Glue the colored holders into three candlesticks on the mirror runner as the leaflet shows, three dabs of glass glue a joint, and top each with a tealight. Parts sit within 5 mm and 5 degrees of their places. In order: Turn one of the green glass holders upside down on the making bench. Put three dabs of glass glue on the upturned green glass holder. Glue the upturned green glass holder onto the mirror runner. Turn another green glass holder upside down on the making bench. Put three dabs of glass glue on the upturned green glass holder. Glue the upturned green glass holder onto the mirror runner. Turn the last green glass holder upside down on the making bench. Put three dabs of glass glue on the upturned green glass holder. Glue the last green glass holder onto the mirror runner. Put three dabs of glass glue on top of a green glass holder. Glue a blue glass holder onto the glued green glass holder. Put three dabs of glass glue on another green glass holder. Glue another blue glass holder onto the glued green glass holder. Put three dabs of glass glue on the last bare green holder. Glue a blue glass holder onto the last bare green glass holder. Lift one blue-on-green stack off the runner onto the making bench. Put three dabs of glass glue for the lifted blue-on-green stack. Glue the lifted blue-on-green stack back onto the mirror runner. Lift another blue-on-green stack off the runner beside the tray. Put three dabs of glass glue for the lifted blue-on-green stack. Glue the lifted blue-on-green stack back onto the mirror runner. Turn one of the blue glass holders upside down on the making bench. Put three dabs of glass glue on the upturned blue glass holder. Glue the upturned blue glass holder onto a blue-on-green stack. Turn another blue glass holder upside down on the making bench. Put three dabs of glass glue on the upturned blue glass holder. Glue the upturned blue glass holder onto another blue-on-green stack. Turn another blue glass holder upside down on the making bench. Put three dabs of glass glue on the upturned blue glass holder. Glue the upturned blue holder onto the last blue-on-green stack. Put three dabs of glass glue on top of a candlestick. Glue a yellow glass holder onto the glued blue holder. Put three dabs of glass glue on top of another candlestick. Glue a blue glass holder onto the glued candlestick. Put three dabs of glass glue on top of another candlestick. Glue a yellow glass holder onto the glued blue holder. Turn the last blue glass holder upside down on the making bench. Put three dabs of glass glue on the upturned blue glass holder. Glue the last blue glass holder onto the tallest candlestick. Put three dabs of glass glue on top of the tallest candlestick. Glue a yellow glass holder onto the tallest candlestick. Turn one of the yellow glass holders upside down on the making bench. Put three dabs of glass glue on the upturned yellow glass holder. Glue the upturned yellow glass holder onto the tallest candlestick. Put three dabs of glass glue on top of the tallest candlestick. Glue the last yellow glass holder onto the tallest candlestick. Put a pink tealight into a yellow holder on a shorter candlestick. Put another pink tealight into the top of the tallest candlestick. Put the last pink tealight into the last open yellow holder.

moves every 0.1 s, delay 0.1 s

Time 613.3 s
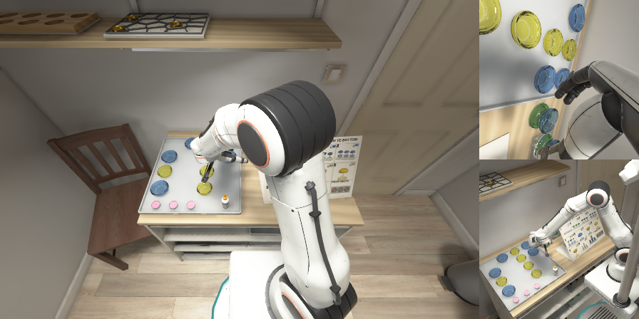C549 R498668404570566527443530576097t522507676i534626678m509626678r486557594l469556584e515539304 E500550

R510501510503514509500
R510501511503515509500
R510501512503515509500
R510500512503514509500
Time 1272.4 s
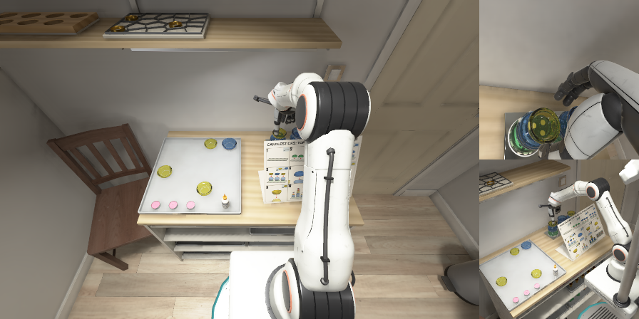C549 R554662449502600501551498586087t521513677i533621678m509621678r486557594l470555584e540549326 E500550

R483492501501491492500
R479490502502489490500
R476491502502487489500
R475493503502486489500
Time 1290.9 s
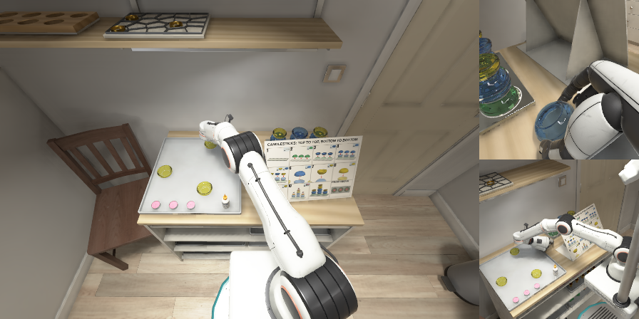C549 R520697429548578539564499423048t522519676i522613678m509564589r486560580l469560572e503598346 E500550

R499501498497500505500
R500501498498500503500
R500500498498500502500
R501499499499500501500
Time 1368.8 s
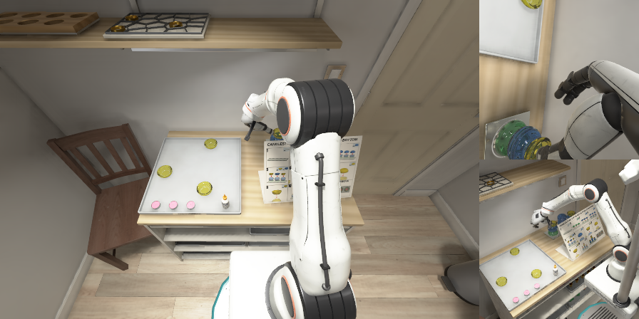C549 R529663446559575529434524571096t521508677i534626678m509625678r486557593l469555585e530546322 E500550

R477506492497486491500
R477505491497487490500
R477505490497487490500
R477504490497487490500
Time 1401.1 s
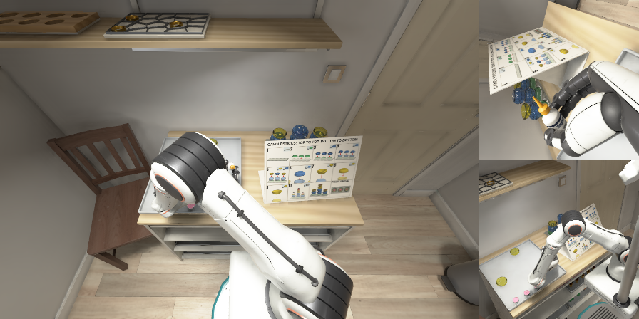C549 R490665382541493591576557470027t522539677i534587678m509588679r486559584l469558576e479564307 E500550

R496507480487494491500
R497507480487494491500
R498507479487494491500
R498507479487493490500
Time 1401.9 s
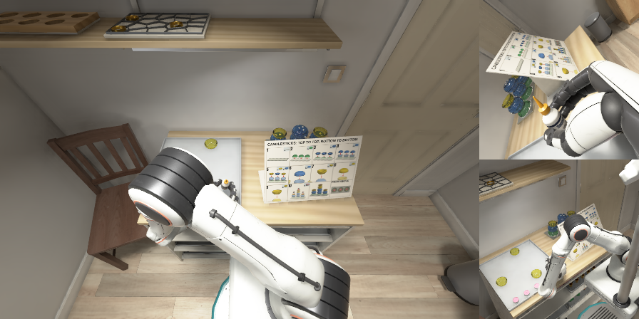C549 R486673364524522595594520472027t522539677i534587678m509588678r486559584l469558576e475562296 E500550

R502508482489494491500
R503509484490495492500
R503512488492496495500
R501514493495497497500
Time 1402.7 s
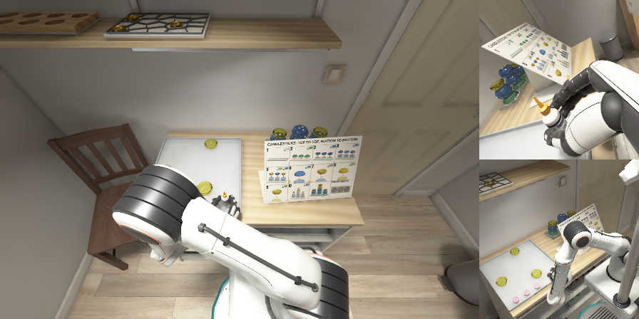C549 R486685355517539591598499482027t522539677i534587678m509588678r486559584l469558576e470567291 E500550

R501508500
R500505500
hold
hold
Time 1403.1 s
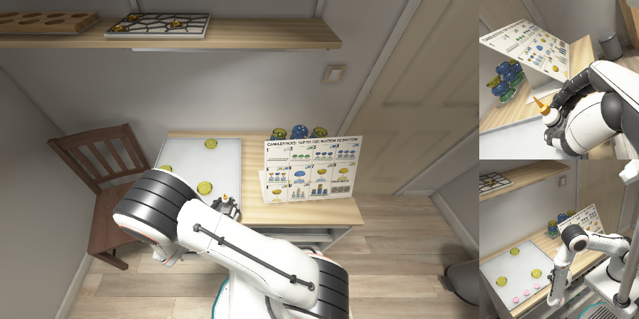C549 R486690355517539591598499482027t522539677i534587678m509588678r486559584l469558576e468570292 E500550

hold
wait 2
R502500500
hold
hold
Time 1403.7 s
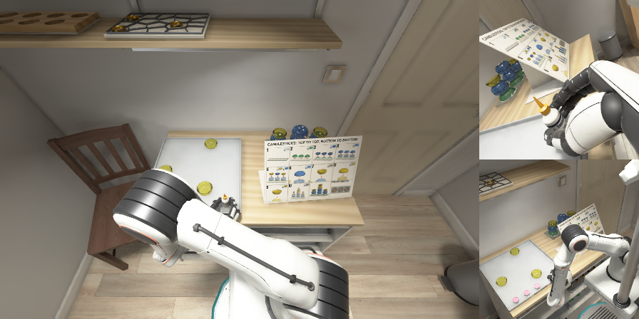C549 R486690355517539590598499482027t522539677i534587678m509588678r486559584l469558576e468570292 E500550

hold
R501500500
R501501500
R501502500
R501502501
R501502501
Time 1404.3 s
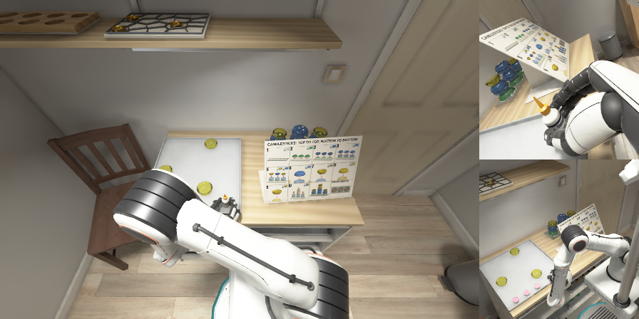C549 R486691355517539590598499482027t522539677i534587678m509588678r486559584l469558576e468571293 E500550

R501503500500499499500
R501502500
R501499500500500500500
hold
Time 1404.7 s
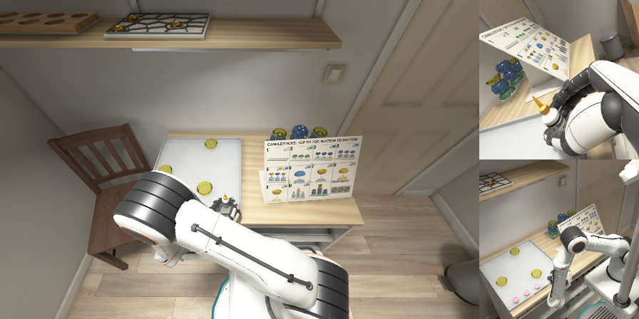C549 R486692355517539591599498483027t522539677i534587678m509588678r486559584l469558576e467572293 E500550

hold
hold
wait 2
Rt500507498
Rt500503499i500498499m500498499
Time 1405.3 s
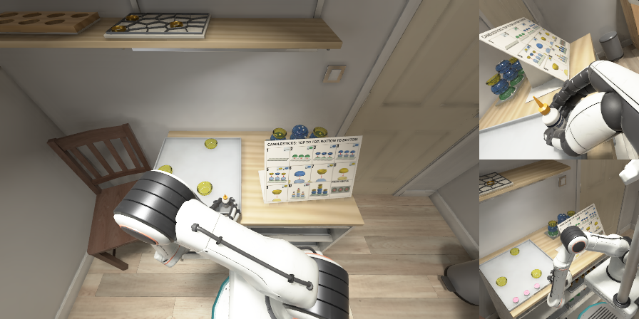C549 R486691355517539591598498483027t522539677i534587678m509588678r486559584l469558576e467572293 E500550

Rt500499500i500501500m500501500
hold
Rt500499500i500502500m500502500
Rt500498500i500502500m500502500
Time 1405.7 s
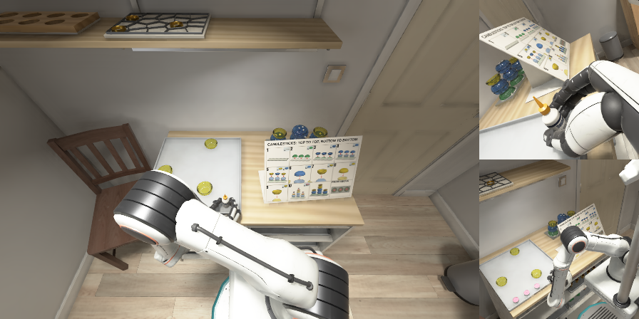C549 R486691355517539591598498483030t522537677i534589678m509590679r486559584l469558576e467572293 E500550

Rt500497500i500504500m500504500
Rt500493500i500511500m500510500r500499503l500499502
Rt500489500i500515500m500514500l500500504
Rt500487500i500516500m500515500l500500505
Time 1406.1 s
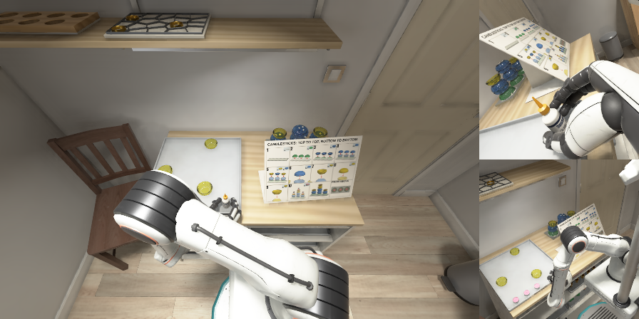C549 R486691355517539591598498483044t522532677i534597678m509597678r486558585l469557577e467572293 E500550

Rt500492500r500500503l500500504
Rt500497500
Rr500500503l501500502
Rt500501500r500500503l501500502
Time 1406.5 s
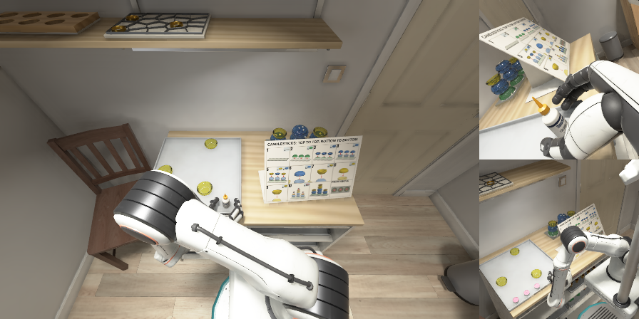C549 R486691355517539591598498483066t522522677i534610678m509610679r486558589l469557582e467572293 E500550

Rr500500503
Rr500500503l500499501
Rr500499502
Rr500499502l501499501
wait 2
R500498496t500498500i500502500m500503500
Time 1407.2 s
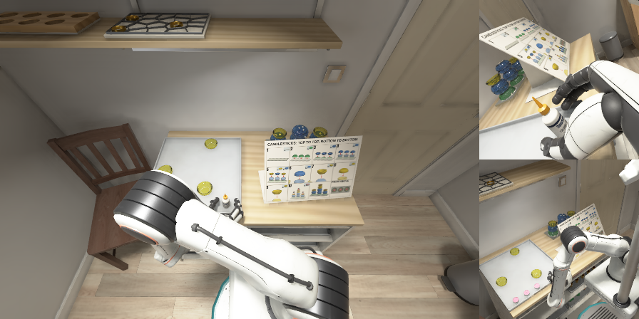C549 R486691355517539591598498483065t522523677i534610678m509610679r486557594l470556584e467572293 E500550

R499495492t500492500i500508500m500508500
R498491487t500489500i500510500m500510500
R497487483m500508499
R496484480501501501500
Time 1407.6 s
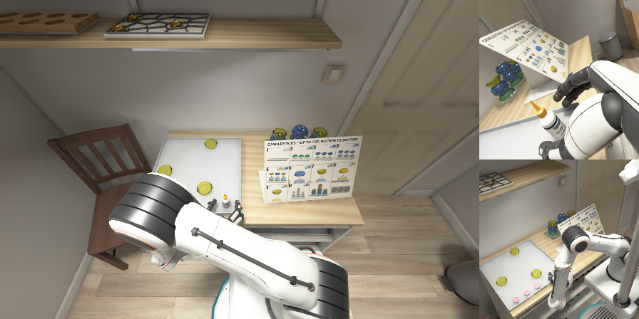C549 R485689351517539591598498483083t521515677i534619678m509619679r486557594l470556584e467570290 E500550

R496484480502502502500
R497486484504503505500
R497489489506504508500
R496491493509506510500
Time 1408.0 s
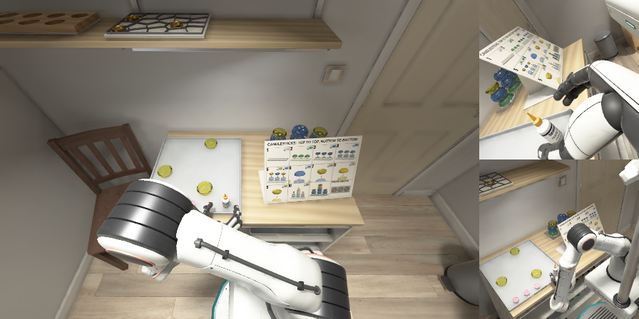C549 R483682344517536592598504480087t521512677i534620678m509621678r486557594l470556584e469564284 E500550

R495492497511507511500
R495493498511508512500
R496493498510508512500
R496493497510507512500
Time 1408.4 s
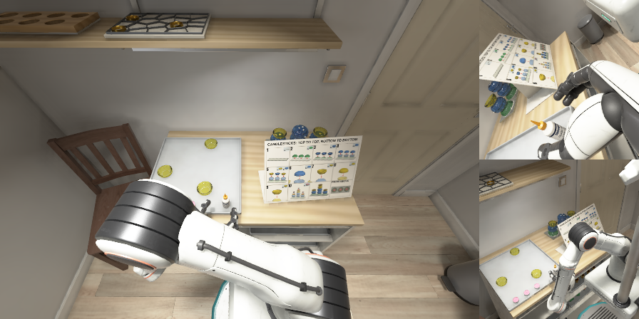C549 R481678342522524594593525472087t521512677i534620678m509621678r486557594l470556584e470563283 E500550

R496493497511507512500
R496493496511508512500
R496494497510508512500
R497494497510507511500
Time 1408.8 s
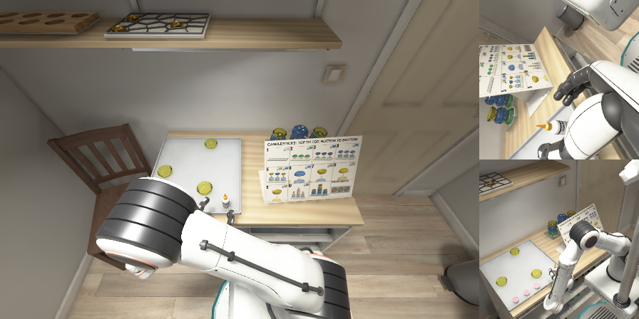C549 R479675340530513594582546467087t521512677i534620678m509621678r486557594l470556584e472561282 E500550

R497494497510508511500
R497495497510508512500
R497495498511508512500
R498494497511508512500
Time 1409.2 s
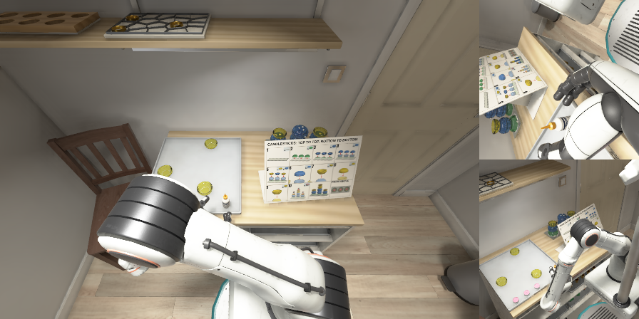C549 R478672339540505592568565467087t521512677i534620678m509621678r486557594l470556584e473560282 E500550

R498495496510508511500
R497495496510509512500
R497496497510509512500
R497496497510509512500
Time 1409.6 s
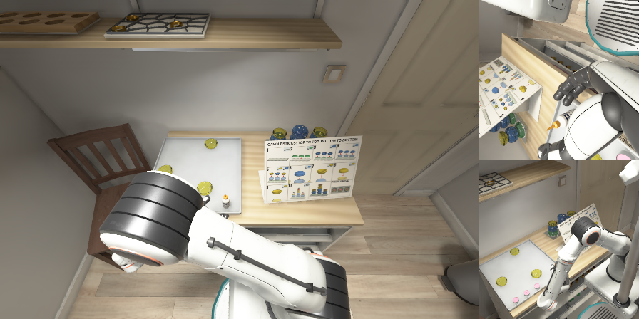C549 R477670337552498586551581471087t521512677i534620678m509621678r486557594l470556584e474558283 E500550

R498497497510509511500
R498497497509508511500
R497497497510509512500
R497496497510509512500
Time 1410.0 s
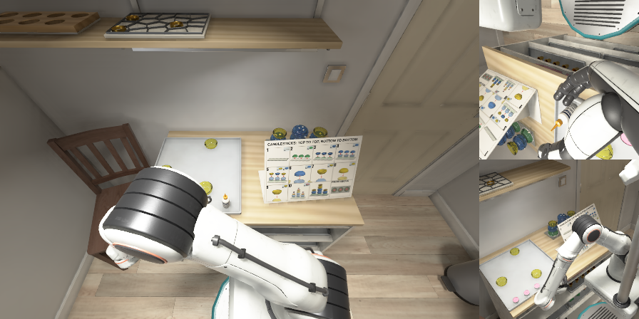C549 R476668335563496577533592478087t521512677i534620678m509621678r486557594l470556584e476556283 E500550

R498497498510509511500
R499497498509509511500
R498497499509510511500
R497498499510510511500
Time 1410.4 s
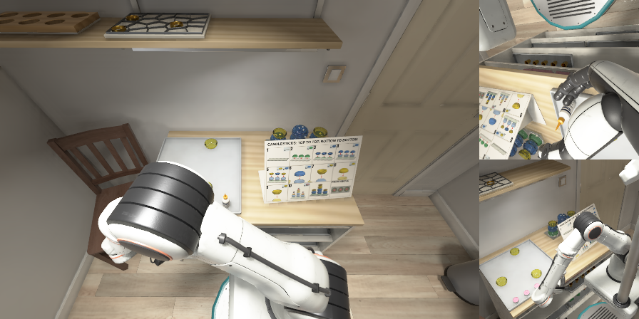C549 R475667334575497567514598489087t521512677i534620678m509621678r486557594l470556584e478554283 E500550

R497499499510509511500
R497499499509510511500
R498499500509510511500
R498499501510510511500
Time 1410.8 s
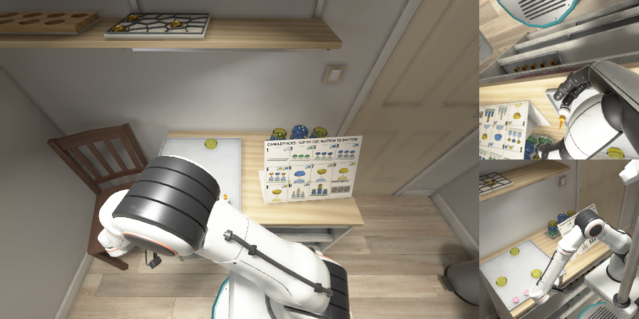C549 R474667333584501554497600503087t521512677i534620678m509621678r486557594l470556584e480552284 E500550

R497499501509510511500
R497499502509510511500
R497499502509510511500
R497500502509510511500
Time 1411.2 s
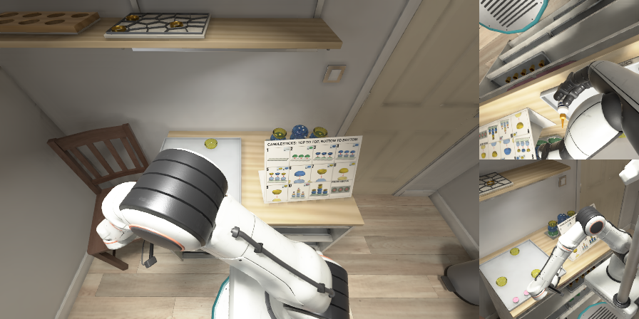C549 R473667333591508540482596520087t521512677i534620678m509621678r486557594l470556584e483550285 E500550

R497500502509510511500
R497500502508509509500
R498500502507508508500
R499499501505505506500
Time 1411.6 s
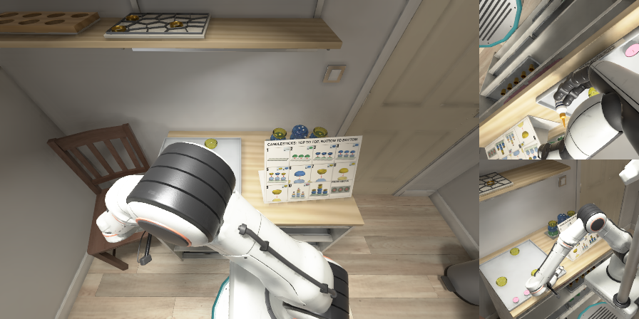C549 R471668333594518528473590535087t521512677i534620678m509621678r486557594l470556584e485548286 E500550

R500499501502503503500
R500499500501501501500
hold
hold
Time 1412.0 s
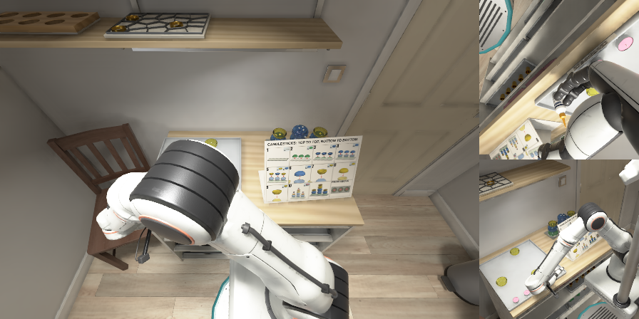C549 R471668333595521525470587540087t521512677i534620678m509621678r486557594l470556584e486548286 E500550

hold
R501500501501501501500
R500500502502503503500
R499500503504506505500
R498500504506508508500
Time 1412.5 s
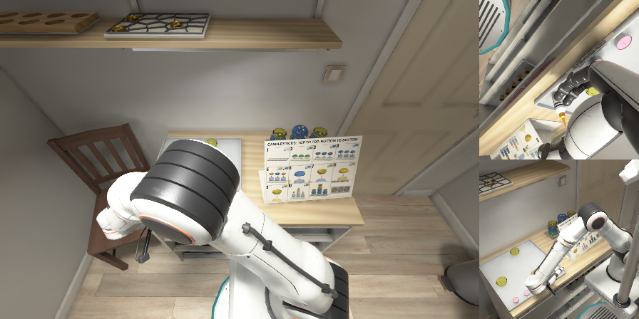C549 R471668333595522523469586542087t521512677i534620678m509621678r486557594l470556584e487547286 E500550

R497500505507510509500
R497500506508511510500
R497501507509511511500
R497500506509511510500
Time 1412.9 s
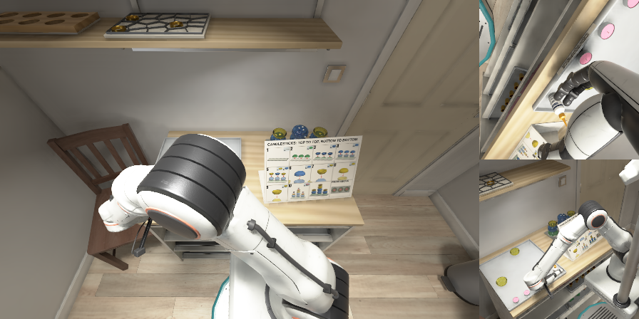C549 R469669335594533512466576555087t521512677i534620678m509621678r486557594l470556584e489546287 E500550

R497500506509512510500
R496500507509512510500
R496500508508512510500
R497500509508512510500
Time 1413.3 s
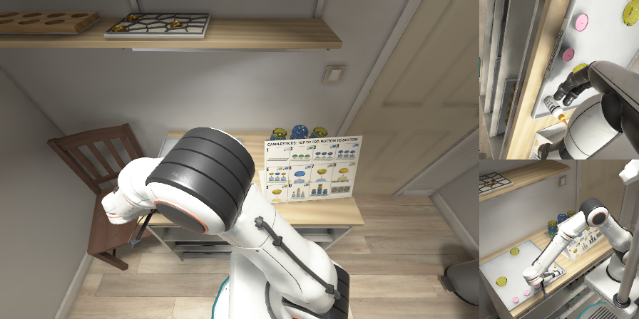C549 R467670337589546501467563571087t521512677i534620678m509621678r486557594l470556584e491545288 E500550

R497500509508512510500
R497500509508512510500
R497500509508512509500
R497500510509513509500
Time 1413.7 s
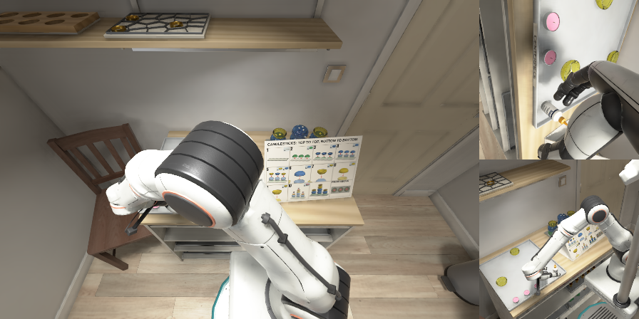C549 R465671341580559491473549583087t521512677i534620678m509621678r486557594l470556584e494543290 E500550

R497500510509513509500
R497500510508512509500
R498500511508512509500
R498500512508513509500
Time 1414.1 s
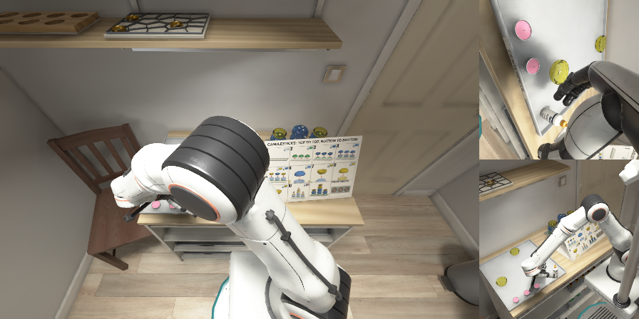C549 R462672345568571484485535593087t521512677i534620678m509621678r486557594l470556584e495543291 E500550

R499499512508514509500
R499499512508513508500
R499500512508513508500
R498500513508513509500
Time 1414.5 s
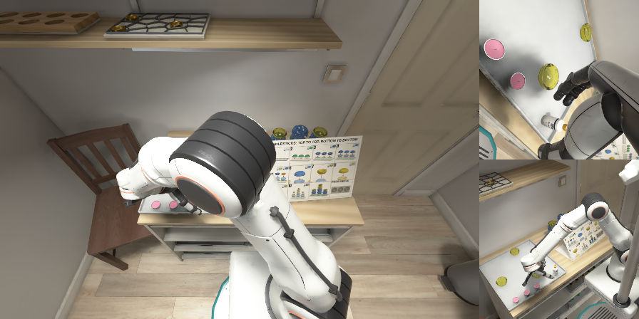C549 R461673350555582480501523597087t521512677i534620678m509621678r486557594l470556584e497542292 E500550

R499500513508513508500
R500499514508514508500
R500500514507514508500
R501499514507513508500
